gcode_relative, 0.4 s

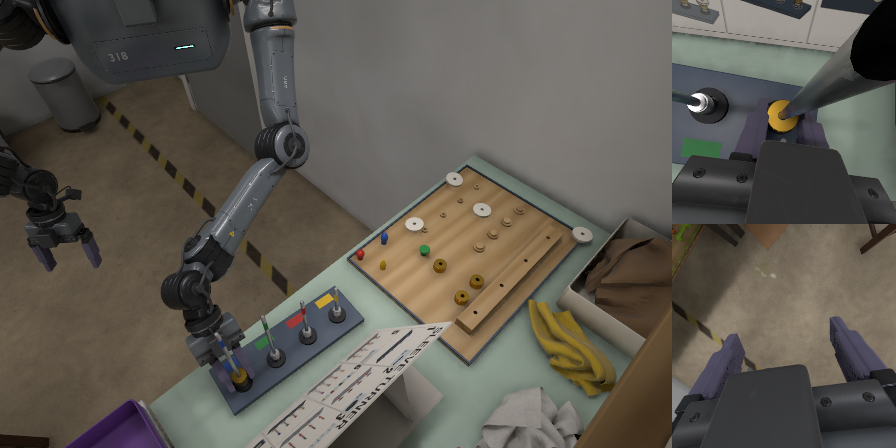R 302 -300 831, 25 -4 -97, -18 -98 0, 94. L 652 38 794, 57 25 -78, 40 -92 -1, 33. Base. Camera 996 168 1632, -62 14 -77, 25 97 -2

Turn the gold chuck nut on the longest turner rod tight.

T2 G91 G1 X-13.5 Y7.0 Z-0.5 A0.0 B0.0 C0.0 S32.3
M100 (base) 0.2 -0.1 -0.1
